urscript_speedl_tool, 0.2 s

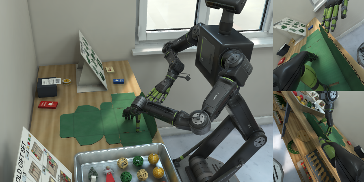R 174 955 1504, -5 100 -3, -75 -6 -66, 28, tips 56 104 74, 26 140 101, 4 152 103, -17 140 104, -40 124 83. L 10 975 1319, -2 100 2, 31 2 -95, 96, tips 15 8 123, 21 -106 124, 4 -106 125, -13 -107 122, -28 -104 102. Base. Camera 1791, 1 51 86, 100 -2 0

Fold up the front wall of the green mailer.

speedl(in_tool([-0.024, 0.048, -0.011, 0.00, 0.00, 0.00]), a=5) # right
rq_move(180) # right
set_thumb([0.000, 0.000, 0.000]) # right
set_index([0.000, 0.000, 0.000]) # right
set_middle([0.000, 0.000, 0.000]) # right
set_ring([0.000, 0.002, -0.006]) # right
set_little([0.003, -0.006, 0.007]) # right
speedl(in_tool([0.000, 0.000, 0.000, 0.00, 0.00, 0.00]), a=5) # left
rq_move(0) # left
set_thumb([0.000, 0.000, 0.000]) # left
set_index([0.000, 0.000, 0.000]) # left
set_middle([0.000, 0.000, 0.000]) # left
set_ring([0.000, 0.000, 0.000]) # left
set_little([0.000, 0.000, 0.000]) # left
set_base([0.000, 0.000, 0.00])
